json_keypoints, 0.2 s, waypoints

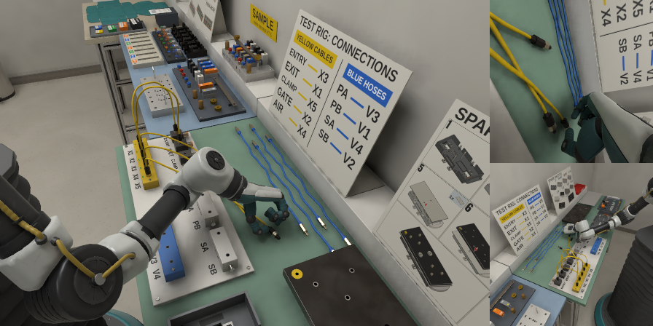R 324 -558 866, -33 -49 -81, 83 -56 0, 9, tips 18 30 106, 18 64 108, 6 43 74, -10 41 66, -21 39 60. Base. Camera -165 -668 1480, 72 27 -64, 35 -94 0
{"arm": {"points": [363.0, -499.3, 963.9, 312.0, -549.5, 866.4, 335.9, -565.7, 866.5], "thumb": [17.7, 30.0, 106.5], "index": [17.7, 64.3, 107.6], "middle": [6.4, 43.4, 74.0], "ring": [-9.7, 40.6, 66.1], "little": [-21.0, 39.0, 59.6]}, "base": [0.0, 0.0, 0.000]}

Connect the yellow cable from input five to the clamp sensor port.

{"arm": {"points": [362.5, -500.2, 951.5, 311.9, -550.4, 853.8, 336.0, -566.6, 854.0], "thumb": [17.8, 29.3, 106.3], "index": [17.4, 64.4, 107.5], "middle": [6.4, 43.4, 73.8], "ring": [-9.7, 40.6, 66.2], "little": [-21.5, 39.3, 59.3]}, "base": [-0.1, -0.1, 0.000]}
